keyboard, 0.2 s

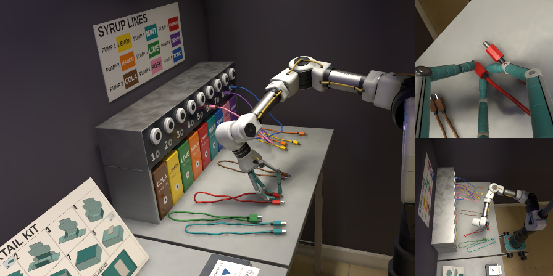R 158 787 1218, 47 88 0, -88 47 0, 19, tips 0 -23 199, 11 5 199, -11 5 199. Base. Camera 1681, -4 41 91, 99 10 0

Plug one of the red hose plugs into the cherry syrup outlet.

> d1 r11 x19 thumb 0 12 -4 index -16 -10 -6 middle 15 -9 -7
